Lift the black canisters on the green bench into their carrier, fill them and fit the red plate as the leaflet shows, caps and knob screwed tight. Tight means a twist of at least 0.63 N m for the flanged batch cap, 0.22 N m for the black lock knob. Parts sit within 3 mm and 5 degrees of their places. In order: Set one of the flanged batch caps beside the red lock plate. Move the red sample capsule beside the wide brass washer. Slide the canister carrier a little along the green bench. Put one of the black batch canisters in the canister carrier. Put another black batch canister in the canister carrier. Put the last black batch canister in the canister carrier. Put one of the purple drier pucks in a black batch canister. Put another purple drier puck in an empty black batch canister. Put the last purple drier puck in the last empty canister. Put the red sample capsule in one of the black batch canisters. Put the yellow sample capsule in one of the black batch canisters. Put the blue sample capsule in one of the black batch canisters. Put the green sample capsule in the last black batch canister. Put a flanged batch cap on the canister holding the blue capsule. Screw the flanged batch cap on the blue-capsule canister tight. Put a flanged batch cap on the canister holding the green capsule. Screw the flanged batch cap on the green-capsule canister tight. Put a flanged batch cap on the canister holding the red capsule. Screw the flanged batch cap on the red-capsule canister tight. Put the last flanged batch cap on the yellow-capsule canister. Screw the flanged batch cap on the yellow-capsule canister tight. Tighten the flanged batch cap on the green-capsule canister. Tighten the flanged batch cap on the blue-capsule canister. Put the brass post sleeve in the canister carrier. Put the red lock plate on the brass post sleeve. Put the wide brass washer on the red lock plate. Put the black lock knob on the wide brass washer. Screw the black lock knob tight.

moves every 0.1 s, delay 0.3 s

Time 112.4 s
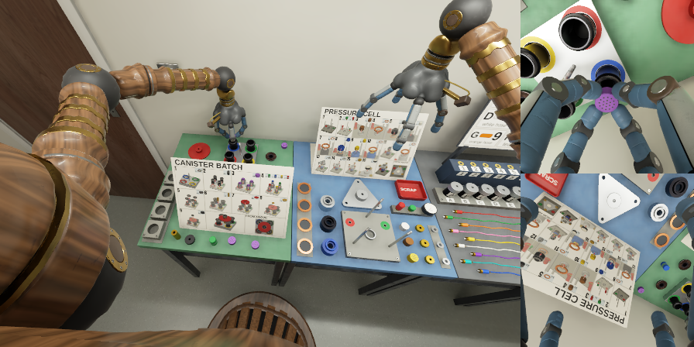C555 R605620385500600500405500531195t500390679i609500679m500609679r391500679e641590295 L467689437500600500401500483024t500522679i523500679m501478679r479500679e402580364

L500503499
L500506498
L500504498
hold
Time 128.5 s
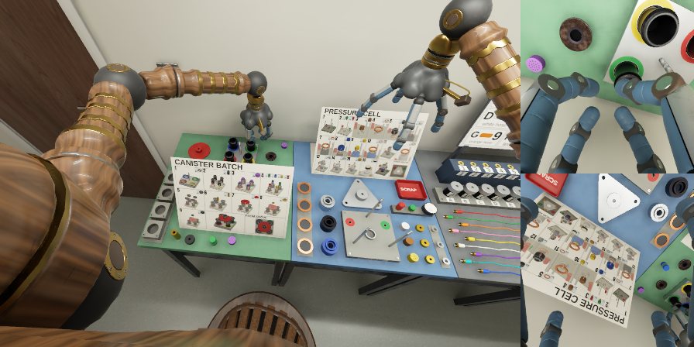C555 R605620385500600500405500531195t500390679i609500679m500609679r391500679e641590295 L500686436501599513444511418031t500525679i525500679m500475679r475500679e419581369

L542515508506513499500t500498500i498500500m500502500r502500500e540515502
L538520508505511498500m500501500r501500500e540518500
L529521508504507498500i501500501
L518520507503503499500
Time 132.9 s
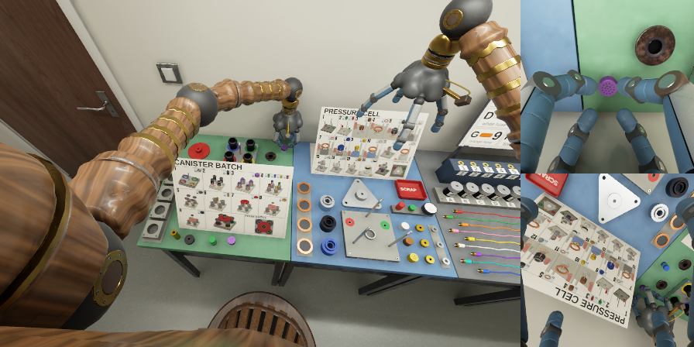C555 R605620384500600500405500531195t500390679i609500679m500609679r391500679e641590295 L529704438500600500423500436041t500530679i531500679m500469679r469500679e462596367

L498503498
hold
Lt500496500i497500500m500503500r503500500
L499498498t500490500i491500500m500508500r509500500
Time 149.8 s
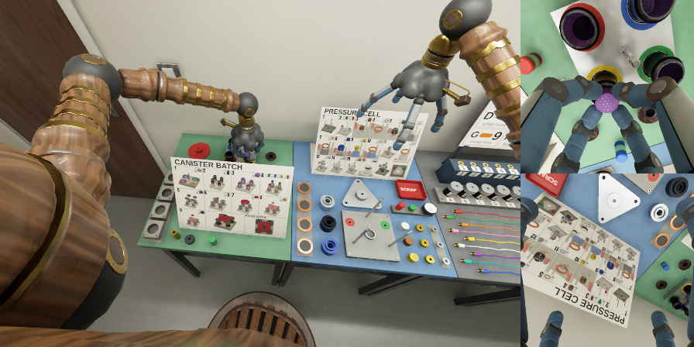C555 R605620385500600500405500531195t500390679i609500679m500609679r391500679e641591295 L485694413497600508469492595024t500521679i522500679m500478679r478500679e405574365

L499500498
L500500496
L501500496
L502499498
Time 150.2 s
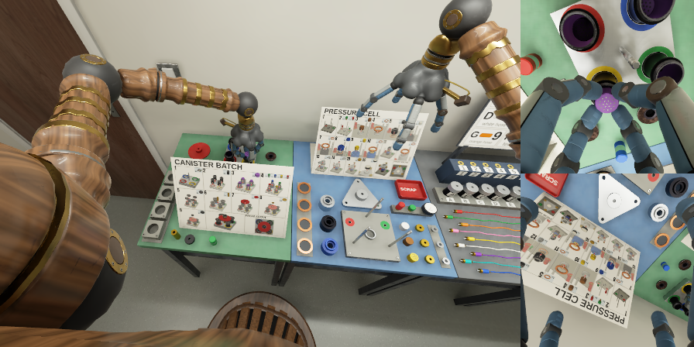C555 R605620385500600500405500531195t500390679i609500679m500609679r391500679e641591295 L485694413497600508469492595024t500521679i522500679m500478679r478500679e404574365

L503499500
L503499501
L501500500
L498501499t500491496i488500494m499513493r512500494
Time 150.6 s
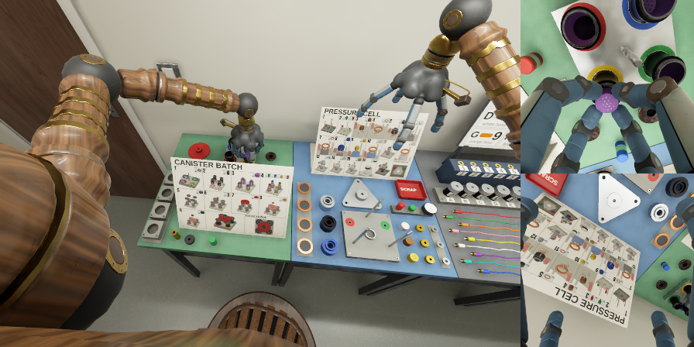C555 R605620385500600500405500531195t500390679i609500679m500609679r391500679e641591295 L486694413497600508469492595024t500521679i522500679m500478679r478500679e405574365

Le503500501
hold
hold
hold
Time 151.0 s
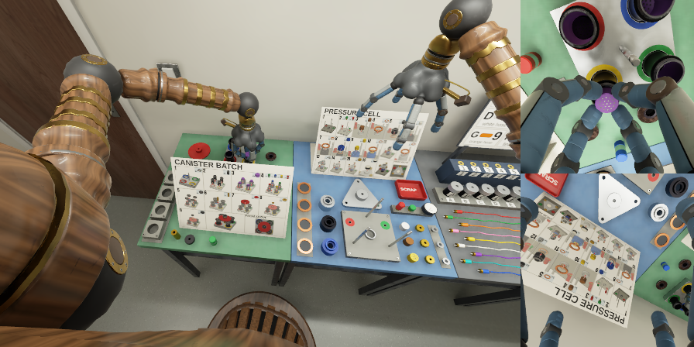C555 R605620385500600500405500531195t500390679i609500679m500609679r391500679e641591295 L485694413497600508469492595024t500521679i522500679m500478679r478500679e405574365

L500499499
hold
hold
hold
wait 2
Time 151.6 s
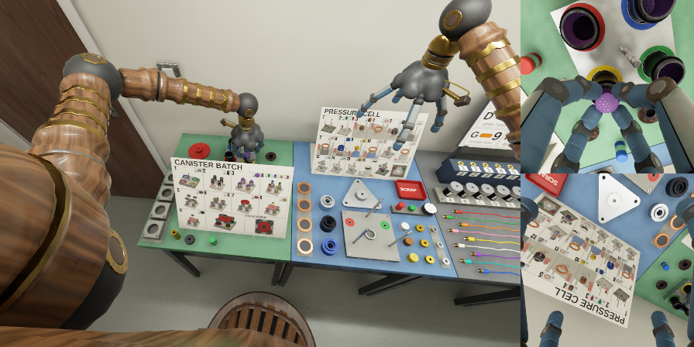C555 R605620385500600500405500531195t500390679i609500679m500609679r391500679e641591295 L485694413497600508469492595024t500521679i522500679m500478679r478500679e405574365

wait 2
Lt500494497i492500496m500509496r508500496
Lt500498499i497500499m500503499r502500499
Lt500501500i501500500m500499500r499500500
Lt500501500i501500500m500499500r499500500
Lt500502500i502500500m500498500r498500500
Lt500502500i502500500m500498500r498500500
Lt500505500i505500500m500495500r496500500
Li503500500m500496500
Lt500502499m500498500
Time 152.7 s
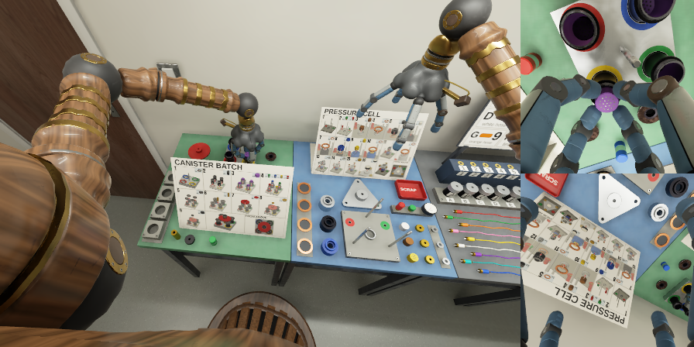C555 R605620385500600500405500531195t500390679i609500679m500609679r391500679e641591295 L485694413497600508469492595029t500524680i524500679m500475679r476500679e405574365

hold
hold
hold
L496490495
L490482489499499499500
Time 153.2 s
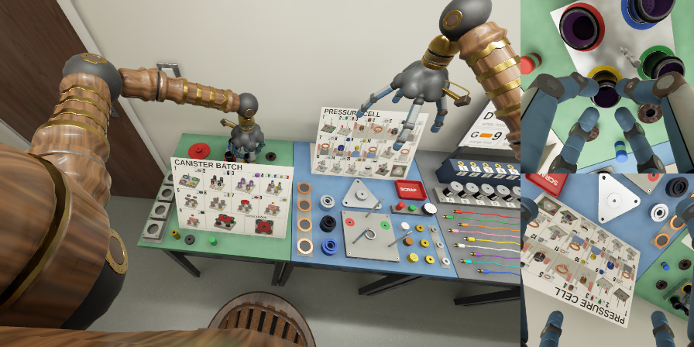C555 R605620385500600500405500531195t500390679i609500679m500609679r391500679e641591295 L485694413497600508469492595036t500528679i527500679m500472679r472500679e405574365

L478484477498496499500
L467492465497494499500e467492485
L462504461496494498500e465497482
L464513464496494498500
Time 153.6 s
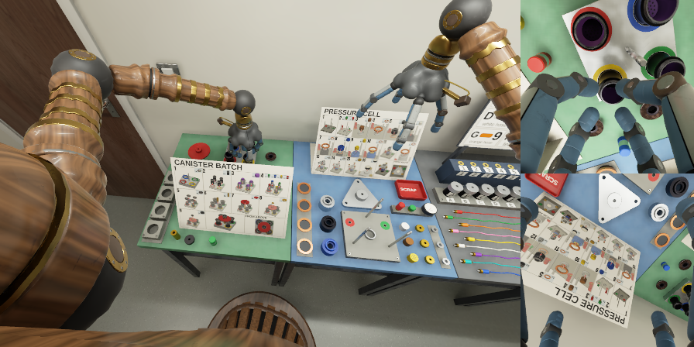C555 R605620384500600500405500531195t500390679i609500679m500609679r391500679e641591295 L480689407498600507467493594036t500528679i527500679m500472679r472500679e397570362

L475522473496495499500
L487526484497497499500
L495517494
L499505498
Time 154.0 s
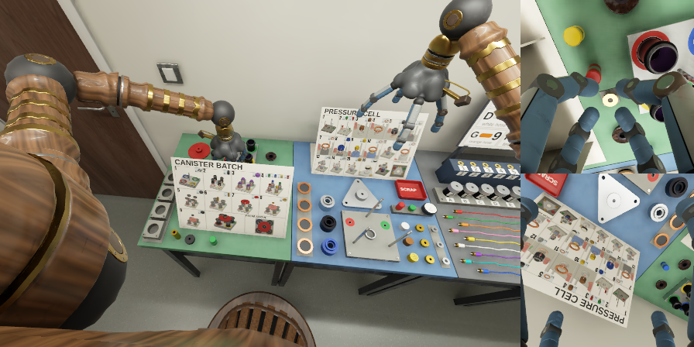C555 R605620385500600500405500531195t500390679i609500679m500609679r391500679e641591296 L467694393500600502459498591036t500528679i527500679m500472679r472500679e384571355

hold
hold
L500498498
hold
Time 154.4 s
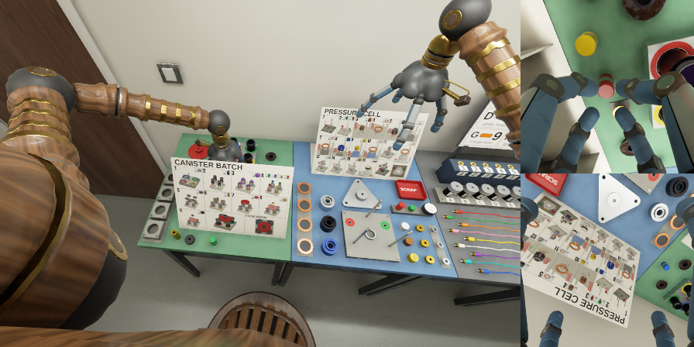C555 R605620385500600500405500531195t500390679i609500679m500609679r391500679e641591295 L465699391500600500458500591036t500528679i527500679m500472679r472500679e382575353

L500504499500499500500
L501513498
L502517498
L501516498500500501500e510510505
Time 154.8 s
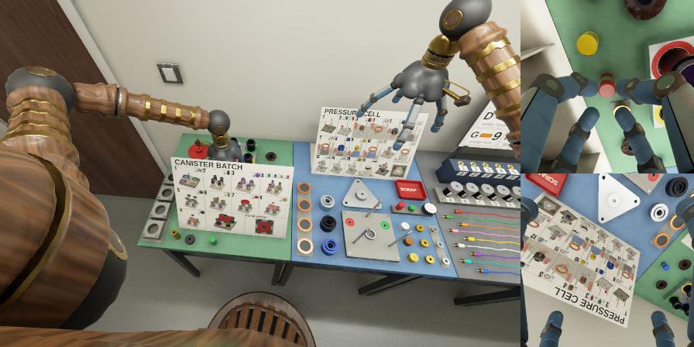C555 R605620385500600500405500531195t500390679i609500679m500609679r391500679e641591295 L465699392500600500457500590036t500528679i527500679m500472679r472500679e383575354

L500511499
hold
hold
Lt500497500i496500500m500503500r503500500
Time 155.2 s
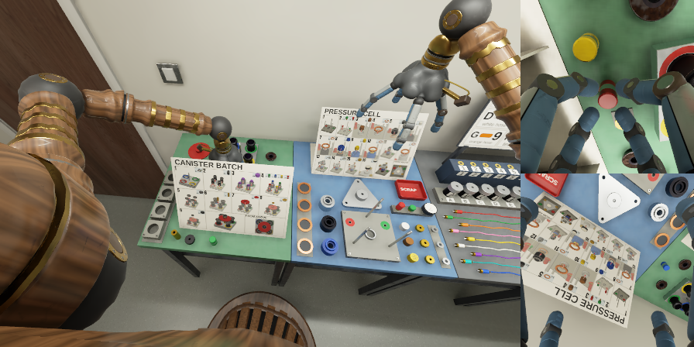C555 R605620385500600500405500531195t500390679i609500679m500609679r391500679e641591295 L465706391500600500457500590036t500528679i527500679m500472679r472500679e385579355

Lt500492500i491500500m500509500r509500500
Li494500499m500507499r507500499
Lt500496498i493500497m500507497r507500497
Lt500498500i497500500m500502500r503500500
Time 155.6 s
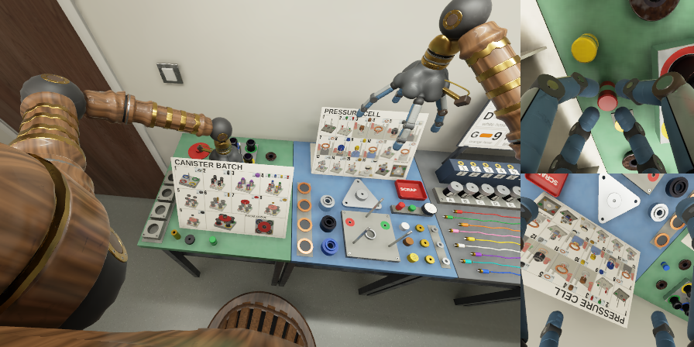C555 R605620385500600500405500531195t500390679i609500679m500609679r391500679e641591295 L465706391500600500457500590030t500524679i524500680m500475679r475500679e385579355

Lt500497499i496500499m500503499r504500499
Lt500493498i491500496m500509497r509500496
Lt500490495i485500492m500515492r515500492
Li485500492r515500492
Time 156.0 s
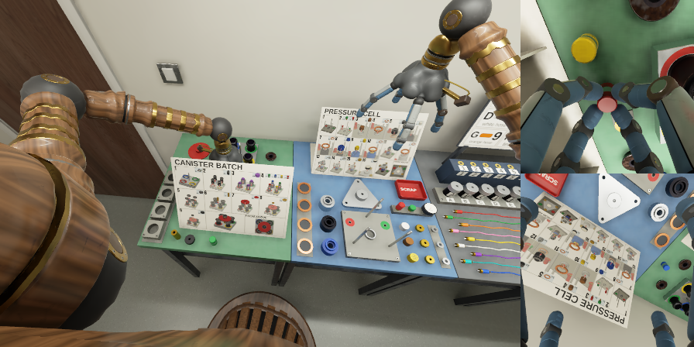C555 R605620385500600500405500531195t500390679i609500679m500609679r391500679e641591295 L465706391500600500457500590022t500520679i520500679m500479679r479500679e385579355

Lt500491495r514500492
hold
hold
L500490499
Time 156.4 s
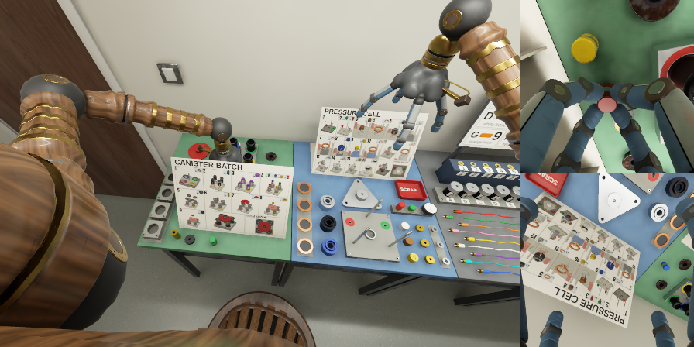C555 R605620385500600500405500531195t500390679i609500679m500609679r391500679e641591295 L465706391500600500457500590019t500519678i519500679m500480678r480500678e385579355

L500480500500501500500
L500470506500505500500
L500463513500508500500
L500464522500509500500e506477506
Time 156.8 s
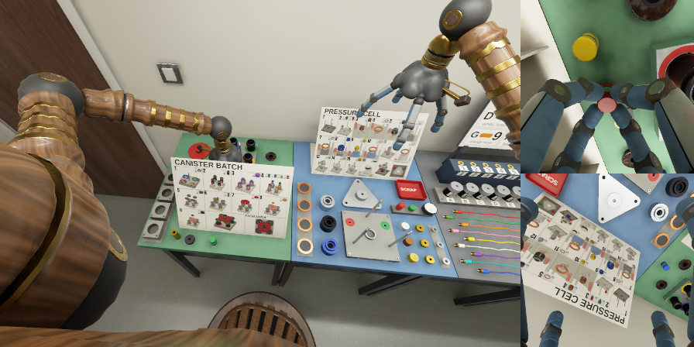C555 R605620385500600500405500531195t500390679i609500679m500609679r391500679e641591295 L465702391500600500457500590019t500519678i519500679m500480678r480500678e384577354

L500469530500510500500
L499476537500511500500
L498483538500510500500
L499494530500506500500e515503509
